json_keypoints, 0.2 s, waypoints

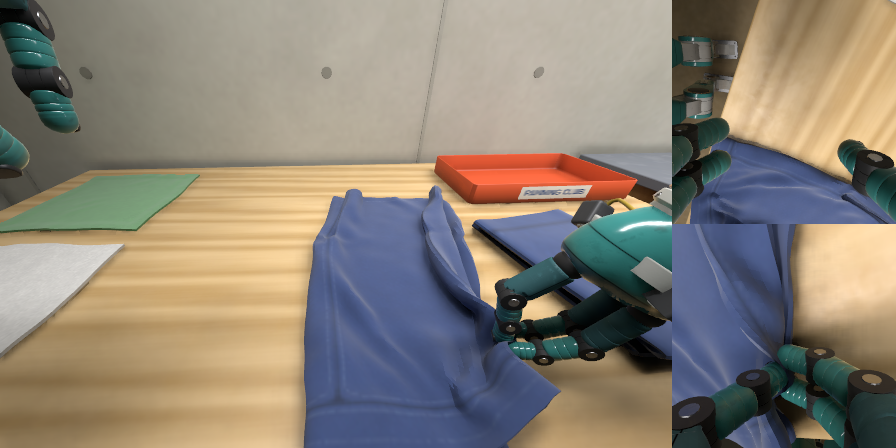R 276 -244 43, 25 36 -90, -52 -74 -43, 0, tips 0 -5 145, 12 4 147, -12 4 147. L 375 76 242, 0 0 -100, 100 5 0, 69, tips 0 44 146, 12 -43 147, -12 -42 146. Base. Head -20 32. Camera 192 -31 265, 80 -29 -53, -34 -94 0
{"right": {"points": [246.8, -287.0, 150.7, 281.5, -236.7, 47.0, 271.1, -251.4, 38.3], "thumb": [0.0, -5.1, 145.0], "index": [11.5, 3.9, 146.8], "middle": [-11.5, 3.7, 146.9]}, "left": {"points": [375.5, 76.2, 362.2, 419.8, 78.4, 242.1, 330.6, 73.8, 242.3], "thumb": [0.0, 43.8, 145.6], "index": [11.5, -42.8, 146.6], "middle": [-11.5, -42.3, 146.4]}, "base": [0.0, 0.0, 0.000], "head": [-0.349, 0.559]}

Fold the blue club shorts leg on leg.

{"right": {"points": [245.5, -289.8, 148.6, 280.4, -239.5, 44.9, 269.8, -254.5, 36.0], "thumb": [0.0, 25.1, 124.4], "index": [11.5, -20.3, 132.6], "middle": [-11.5, -20.8, 132.3]}, "left": {"points": [375.3, 75.4, 362.5, 419.5, 77.5, 242.4, 330.5, 72.9, 242.6], "thumb": [0.0, 43.7, 145.4], "index": [11.5, -42.6, 146.5], "middle": [-11.5, -42.7, 146.4]}, "base": [0.4, 0.1, 0.000]}
